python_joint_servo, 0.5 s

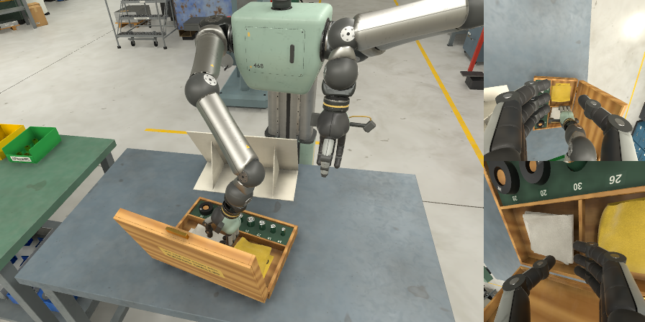R joints 84 -13 -130 52 -75 7 73, 567 -59 86, 5 -39 -92, 8 92 -39, 28, tips 0 -23 145, 23 22 147, 0 22 147, -23 22 146. L joints 133 52 -119 129 -74 10 -15, 475 250 387, 25 0 -97, 97 0 25, 44, tips 0 31 145, 23 -30 146, 0 -30 146, -23 -30 147. Torso joints 909. Base. Camera 1157 325 919, -72 -33 -61, -37 93 -7
right.servo_j([1.463, -0.234, -2.274, 0.908, -1.318, 0.125, 1.268])
right.gripper.move(0.028)
right.move_thumb(0.000, -0.023, 0.145)
right.move_index(0.023, 0.022, 0.147)
right.move_middle(0.000, 0.022, 0.147)
right.move_ring(-0.023, 0.022, 0.146)
left.servo_j([2.324, 0.901, -2.081, 2.257, -1.300, 0.169, -0.268])
left.gripper.move(0.044)
left.move_thumb(0.000, 0.031, 0.145)
left.move_index(0.023, -0.030, 0.146)
left.move_middle(0.000, -0.030, 0.146)
left.move_ring(-0.023, -0.030, 0.147)
torso.move(0.909)
base.move(0.000, 0.000, 0.000)

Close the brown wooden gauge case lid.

right.servo_j([1.613, 0.047, -2.099, 1.330, -1.267, 0.049, 1.355])
right.gripper.move(0.030)
right.move_thumb(0.000, -0.025, 0.145)
right.move_index(0.023, 0.023, 0.147)
right.move_middle(0.000, 0.023, 0.147)
right.move_ring(-0.023, 0.023, 0.146)
left.servo_j([2.325, 0.904, -2.082, 2.258, -1.300, 0.169, -0.271])
